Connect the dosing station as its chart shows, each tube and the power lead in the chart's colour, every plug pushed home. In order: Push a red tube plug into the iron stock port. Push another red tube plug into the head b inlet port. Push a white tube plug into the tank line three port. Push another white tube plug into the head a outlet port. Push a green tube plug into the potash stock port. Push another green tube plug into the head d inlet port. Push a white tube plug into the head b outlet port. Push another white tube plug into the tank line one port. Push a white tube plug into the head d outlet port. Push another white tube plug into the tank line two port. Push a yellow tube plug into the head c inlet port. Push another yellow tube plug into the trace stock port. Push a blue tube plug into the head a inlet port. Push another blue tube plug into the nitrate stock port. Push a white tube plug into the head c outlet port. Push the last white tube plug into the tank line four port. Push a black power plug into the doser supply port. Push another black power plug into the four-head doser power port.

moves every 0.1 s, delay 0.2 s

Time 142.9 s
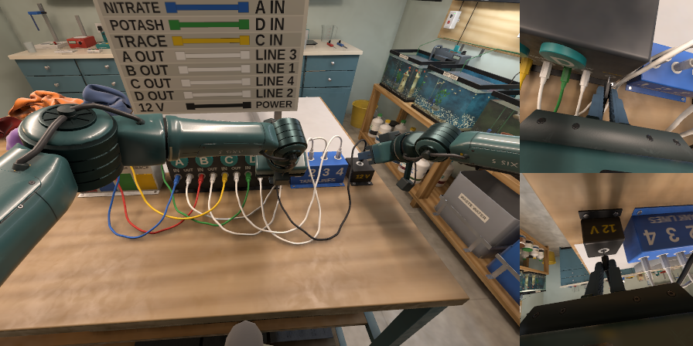C538 R575597389476564573405500469011e619539285 L511603370497587550600500505011e447539309

R500518499 L498500513
R500517499
L498500508
hold
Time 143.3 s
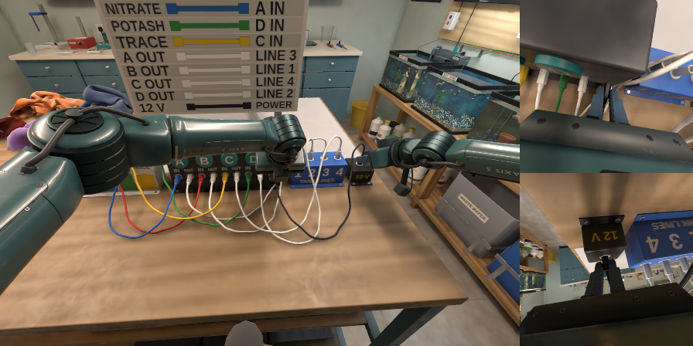C538 R575599390476562574405500469011e620541285 L511603373497587549600500505011e449540310

hold
R500508500498500500500 L498500504501500500500
R500503500500500500500 L498499502500500500500
R500502500
R500501500500500500515 L498499501500499501514
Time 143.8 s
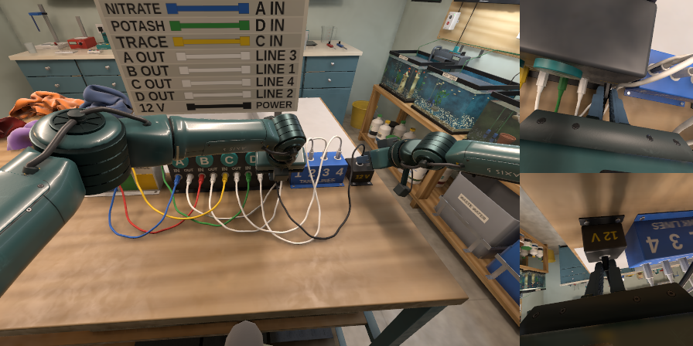C538 R575599389476562575405500469011e620541284 L511602372498587549600500505011e448540310

R500501500500500500511 L498499502500499501511
hold
hold
R500499499 L501499499
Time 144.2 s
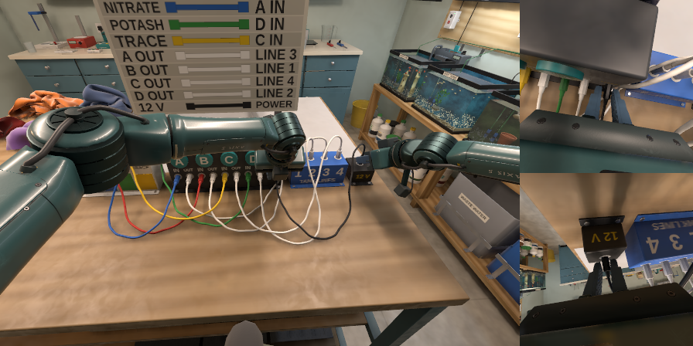C538 R575599389476562575405500469022e620541284 L510602372497587549600501506022e448540309

R502495493 L501492495
R505488486 L501484490
R506480478e513492479 L500475486
R505474472 L500470483
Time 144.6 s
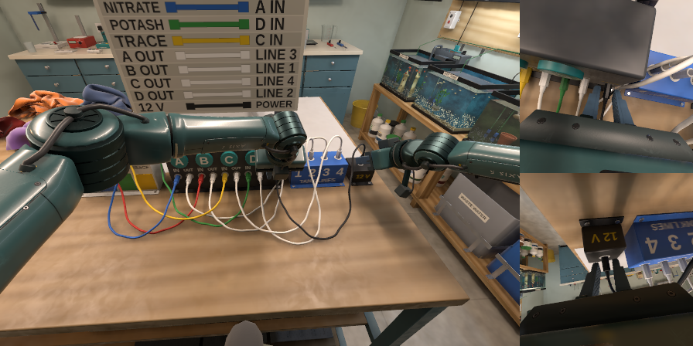C539 R576598386476562575405500469022e622541280 L511600371497587549600501506022e447537309

R504469468 L500467481
R504467467499500500504 L501467480500500500504
R504466467 L496467479
R503466467500500500504 L490470476500500500506
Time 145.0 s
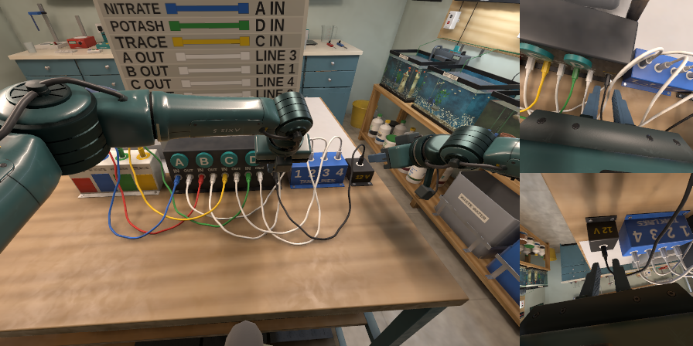C538 R578586374476562575405500469022e629539267 L511587363497587549600501506022e443529308

R504471469 L479474476
R505477471500500500505 L469479476499500500511
R506484475 L462484478
R506488480499499500506 L459489479500500500509
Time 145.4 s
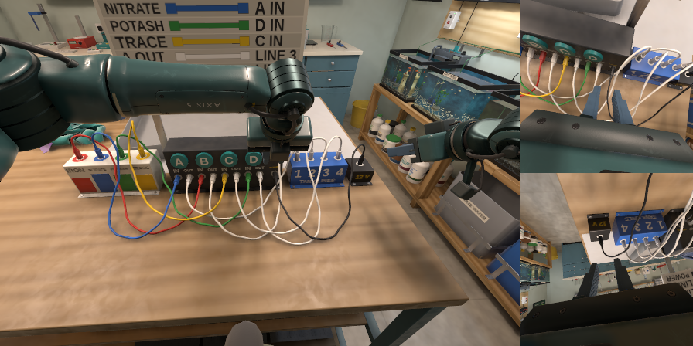C538 R580572360477562575405501470032e633541253 L504574353497587550600500505025e431521305

R506491483 L457492480
R506492483500500500505 L456494481499500500506e457495481
R506493484 L455495481e457497478
R507493485500500500506 L455495481499499500505e458500476
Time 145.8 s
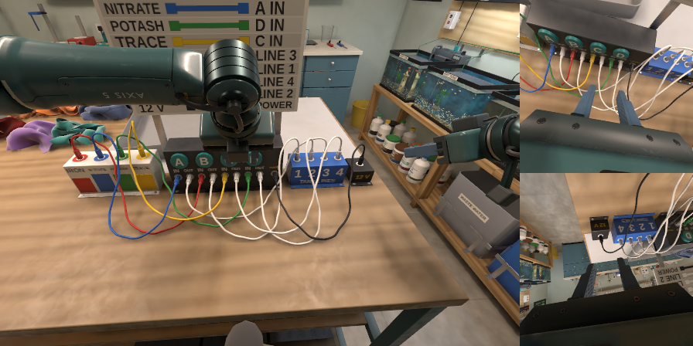C538 R583566349476562575405500469044e635544244 L484568342498587550600500505044e412518298

R507493484 L456494481e459502473
R506494484500500500503 L457494482500500501504e461504471
R505495486e499510488 L462495484e467505472
R504496489 L469496486e474505475
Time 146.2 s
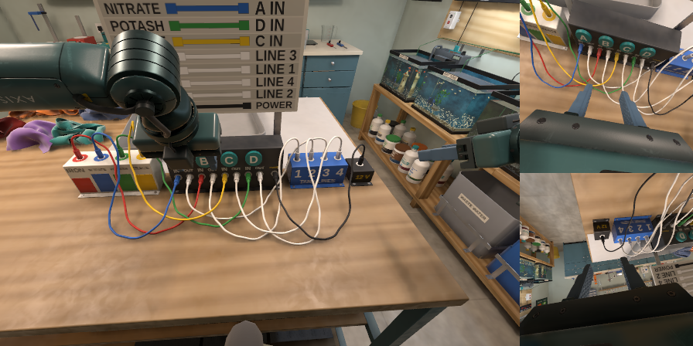C538 R586563342476562575405501469053e635547237 L464565334497587550600500505053e393518286

R504497492 L477497490e482504481
R503497495 L485498494
L493499497
R500500500499500500505 L498500499499500500505
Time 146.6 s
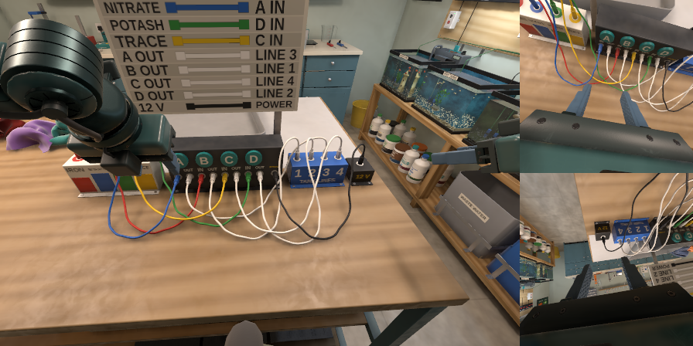C538 R588562339476562575405501469053e635550234 L454564329497587550600500505053e384520277

hold
R500500500500500500497
L500500500500500500497
hold
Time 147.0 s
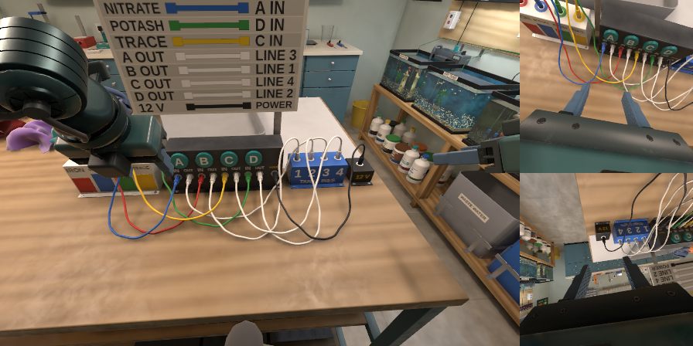C538 R588562338476563574405500469058e634550234 L453564328497587549600500505058e384520277

hold
hold
hold
hold
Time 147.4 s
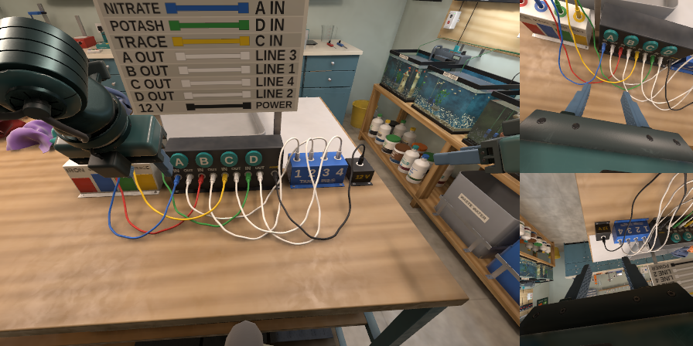C538 R588562338476562574405501469055e635550234 L453564328497587549600500505055e384520277

hold
hold
hold
hold
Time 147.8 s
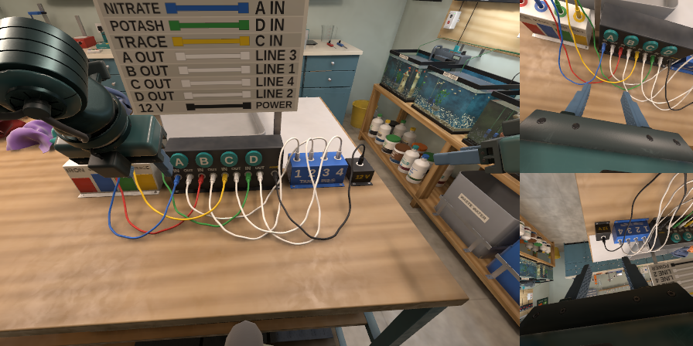C538 R588562338476562574405501469055e635550234 L453564328497587549600500505055e384520277

hold
hold
hold
hold
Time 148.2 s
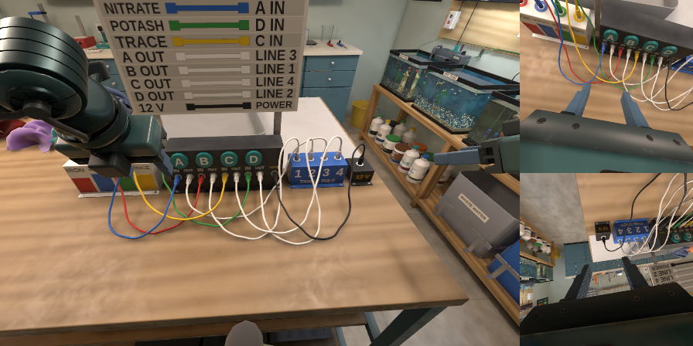C538 R588562338476562574405501469055e635550234 L453564328497587549600500505055e384520277

done
